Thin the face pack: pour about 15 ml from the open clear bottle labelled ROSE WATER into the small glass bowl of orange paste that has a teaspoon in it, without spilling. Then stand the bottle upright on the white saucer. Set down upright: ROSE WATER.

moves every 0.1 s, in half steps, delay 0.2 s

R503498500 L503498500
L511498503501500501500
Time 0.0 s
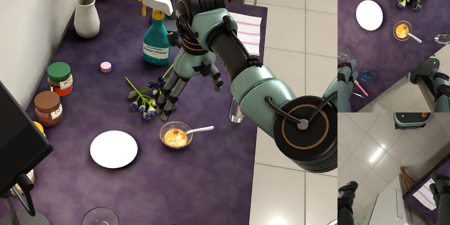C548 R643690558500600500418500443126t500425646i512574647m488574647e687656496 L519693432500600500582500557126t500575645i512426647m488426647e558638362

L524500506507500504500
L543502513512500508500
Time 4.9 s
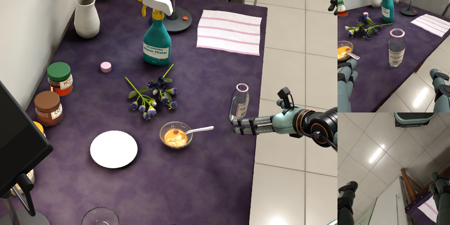C548 R644715558500600500418500443126t500425646i512574647m488574647e687681497 L567734460453559566582501557126t500573646i512428647m488428647e638681357

L481518529t500491500i500511500m500511500
L474520539t500493500i500511500m500511500
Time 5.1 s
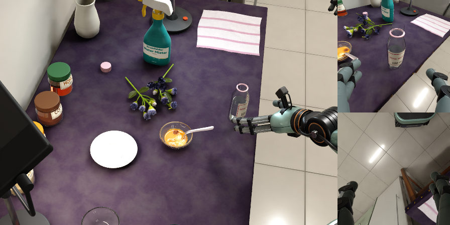C548 R644715558500600500418500443126t500425646i512574647m488574647e687681497 L565736462453559566582501557110t500564646i512437647m488437647e637683359

L471522545t500494500i500504500m500504500
L473518543t500494500i500504500m500504500
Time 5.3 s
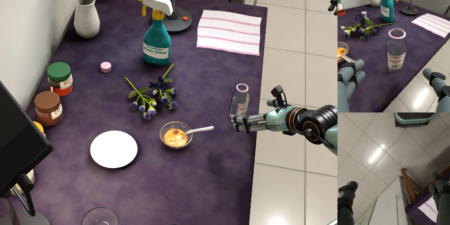C548 R644715558500600500418500443126t500425646i512574647m488574647e687681497 L563738466453559566582501557099t500560646i512443647m488443647e634685363

L478510534t500502500
L485504524t500492501i500512500m500512500
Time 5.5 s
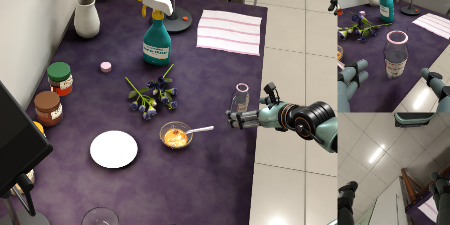C548 R644715558500600500418500443126t500425646i512574647m488574647e687681497 L559740471453559566582501557094t500556646i512445647m488445647e631688368

L489502514t500498500i500502500m500502500
L493500507t500493500i500504500m500504500
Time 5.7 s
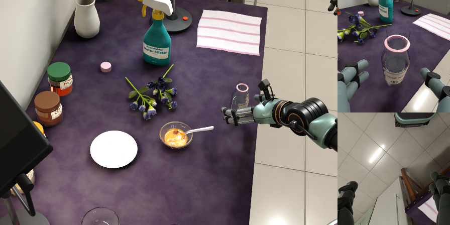C548 R644715558500600500418500443126t500425646i512574647m488574647e687681496 L558741474453559566582501557090t500556646i512449647m488449647e629689371

Lt500501499i500496500m500496500
Lt500501499
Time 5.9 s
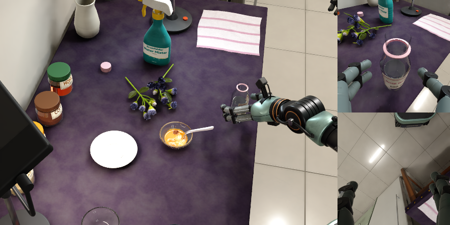C548 R644715558500600500418500443126t500425646i512574647m488574647e687681496 L557741475453559566582501557084t500552646i512451647m488451647e628690372

hold
Lt500496500i500504500m500504500
Lt500494500i500504500m500504500
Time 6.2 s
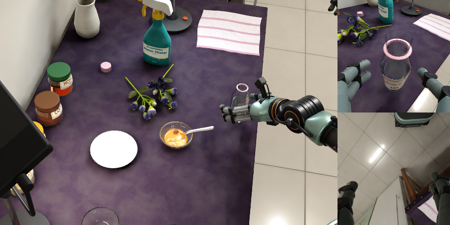C548 R644715558500600500418500443126t500425646i512574647m488574647e687681496 L557741475453559566582501557087t500553646i512449647m488449647e628690372

hold
Li500504500m500504500
Li500504500m500504500
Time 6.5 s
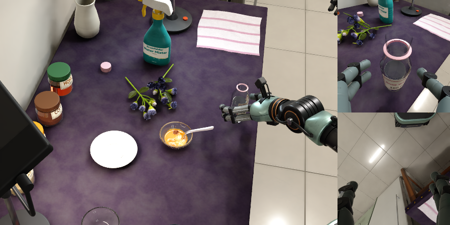C548 R644715558500600500418500443126t500425646i512574647m488574647e687681496 L557741475453559566582501557079t500548646i512452647m488452647e628690372

Lt500499500i500504500m500504500
Lt500498500i500504500m500504500
Lt500497500i500504500m500504500
Lt500497500i500505500m500505500
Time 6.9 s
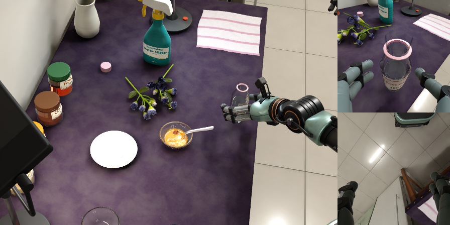C548 R644715558500600500418500443126t500425646i512574647m488574647e687681496 L557741475453559566582501557072t500546646i512457647m488457647e628690372

Lt500496500i500505500m500505500
Lt500495500i500505500m500505500
Lt500495500i500505500m500505500
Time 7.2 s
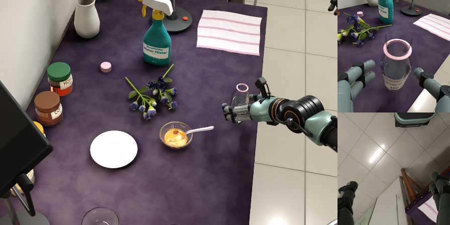C548 R644715558500600500418500443126t500425646i512574647m488574647e687681496 L557741475453559566582501557067t500544646i512460647m488460647e628690372

Lt500495500i500505500m500505500
Lt500495500i500505500m500505500
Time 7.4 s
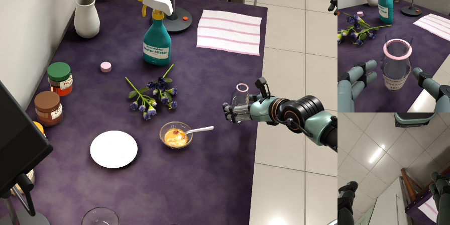C548 R644715558500600500418500443126t500425646i512574647m488574647e687681496 L557741475453559566582501557061t500541646i512463647m488463647e628690372

Lt500495500i500506500m500506500
Lt500495500i500506500m500506500
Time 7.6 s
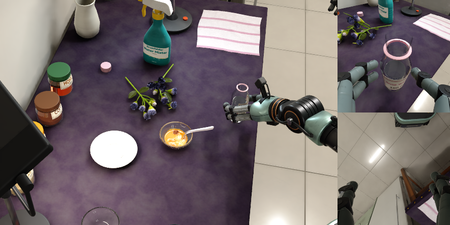C548 R644715558500600500418500443126t500425646i512574647m488574647e687681496 L557741475453559566582501557056t500538646i512466647m488466647e628690372

Lt500495500i500506500m500506500
Lt500495500i500506500m500506500
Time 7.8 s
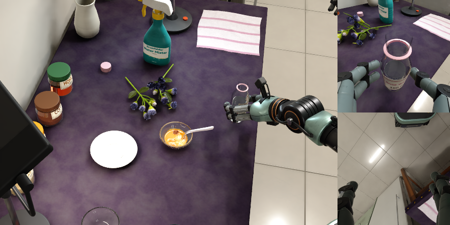C548 R644715558500600500418500443126t500425646i512574647m488574647e687681496 L557741475453559566582501557049t500535646i512469647m488469647e628690372

Lt500495500i500506500m500506500
Lt500500499i500503500m500502500
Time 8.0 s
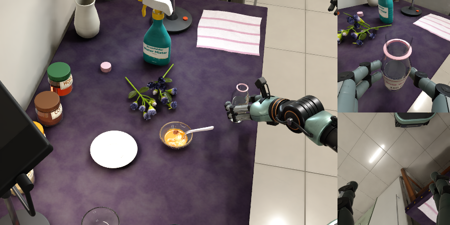C548 R644715558500600500418500443126t500425646i512574647m488574647e687681496 L557741475453559566582501557043t500532646i512472647m488472647e628690372

Lt500490497i500508497m500508497
Lt500479494i500515495m500516495
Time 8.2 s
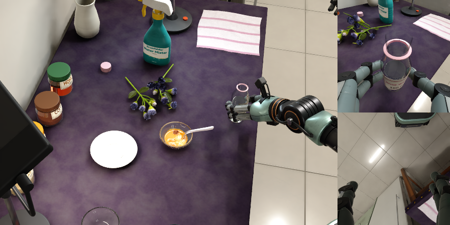C548 R644715558500600500418500443126t500425646i512574647m488574647e687681496 L557741475453559566582501557041t500532646i512474647m488474647e628690372

L501496499t500471490i500521492m500521492
L501484499i500520493
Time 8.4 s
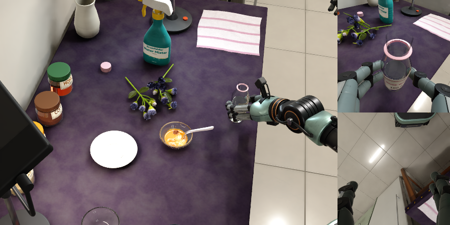C548 R644715558500600500418500443126t500425646i512574647m488574647e687681496 L557741475453559566582501557039t500531645i512475647m488475647e628690372

L500466497m500522493
L496442493
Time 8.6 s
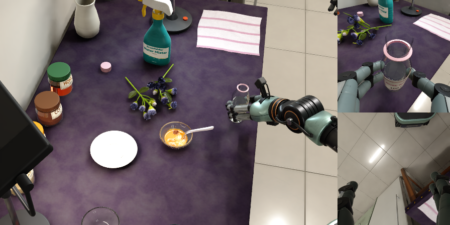C548 R644715558500600500418500443126t500425646i512574647m488574647e687681496 L557741475453559566582501557038t500530645i512476646m488475646e628690372

L491422486i500520493
L481410476500498500500
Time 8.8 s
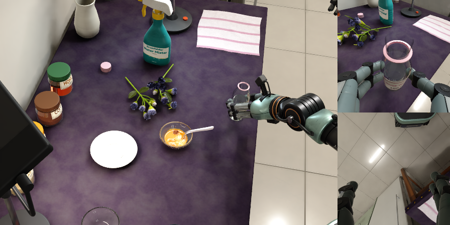C548 R644715558500600500418500443126t500425646i512574647m488574647e687681496 L556737475453559566582501557037t500530645i512476646m488475646e628689371

L469404465497496500500
L459416459485492505500
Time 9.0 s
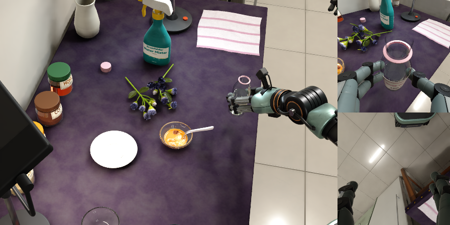C548 R644715558500600500418500443126t500425646i512574647m488574647e687681496 L555729473453559566582501557037t500530645i512476646m488475647e626688367

L456436456473490508500
L458454457466490509500
